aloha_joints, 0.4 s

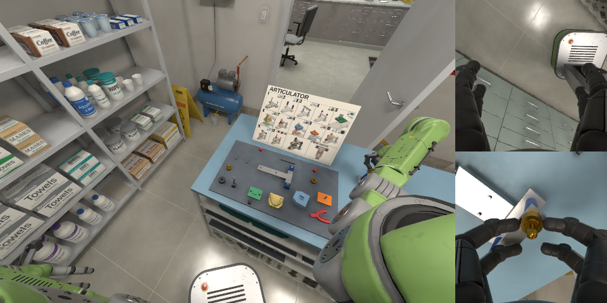R joints 59 49 9 49 131 131 66, 387 -723 80, 1 -6 -100, 99 13 0, 25, tips 18 -20 131, 18 21 130, -18 20 131, -18 -20 131. L joints 65 -50 89 79 105 165 129, 202 461 87, 0 0 -100, 0 -100 0, 126, tips 18 74 147, 18 -74 147, -18 -74 147, -18 74 147. Torso joints 756. Base. Head -10 50. Camera 108 -15 698, 63 -11 -77, -17 -98 0
[1.142, -0.868, 1.548, 1.383, 1.828, 2.880, 2.257, 1.00, 0.018, 0.074, 0.147, 0.018, -0.074, 0.147, -0.018, -0.074, 0.147, -0.018, 0.074, 0.147, 1.034, 0.862, 0.156, 0.858, 2.287, 2.284, 1.146, 0.20, 0.018, -0.020, 0.131, 0.018, 0.021, 0.130, -0.018, 0.020, 0.131, -0.018, -0.020, 0.131, 0.756, 0.000, 0.000, 0.000, -0.174, 0.877]

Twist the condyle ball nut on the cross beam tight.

[1.142, -0.868, 1.548, 1.383, 1.828, 2.880, 2.257, 1.00, 0.018, 0.074, 0.147, 0.018, -0.074, 0.147, -0.018, -0.074, 0.147, -0.018, 0.074, 0.147, 1.032, 0.863, 0.155, 0.856, 2.284, 2.285, 1.147, 0.22, 0.018, -0.022, 0.131, 0.018, 0.022, 0.130, -0.018, 0.012, 0.131, -0.018, -0.012, 0.131, 0.756, 0.000, 0.000, 0.000, -0.173, 0.877]
